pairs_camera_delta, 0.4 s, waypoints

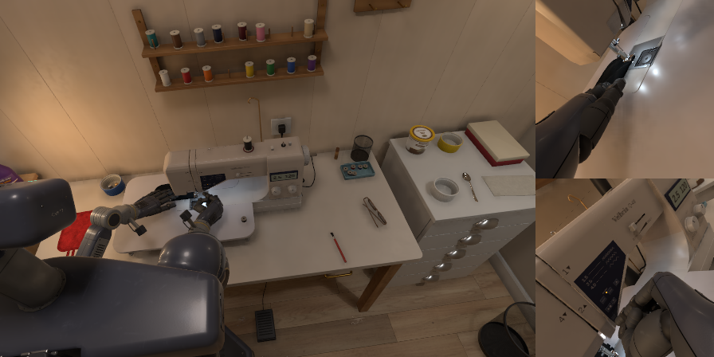R -228 60 1070, -45 -49 75, 88 -39 28, 0, tips 21 44 80, 17 49 125, 6 43 74, -10 40 66, -22 38 60. L -413 147 1137, 7 50 86, -53 75 -39, 29, tips 56 -104 74, 26 -144 97, 4 -153 102, -18 -145 98, -40 -123 85. Base. Camera 1749, -4 -64 -77

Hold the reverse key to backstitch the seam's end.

R: position x=-1 y=-11 z=+7 thumb thumb_x=+0 thumb_y=+0 thumb_z=+0 index index_x=+0 index_y=-1 index_z=+0 middle middle_x=+0 middle_y=+0 middle_z=+0 ring ring_x=+0 ring_y=+0 ring_z=+0 little little_x=+0 little_y=+0 little_z=+0 | L: position x=+0 y=+3 z=+1 rotation rx=-0.8 ry=-0.2 rz=+0.3 grip=-2 thumb thumb_x=+0 thumb_y=+0 thumb_z=+0 index index_x=+0 index_y=+0 index_z=+0 middle middle_x=+1 middle_y=+4 middle_z=+5 ring ring_x=+0 ring_y=+0 ring_z=+0 little little_x=+0 little_y=+0 little_z=+0 | base forward=+0 left=+0 turn_left=+0.0
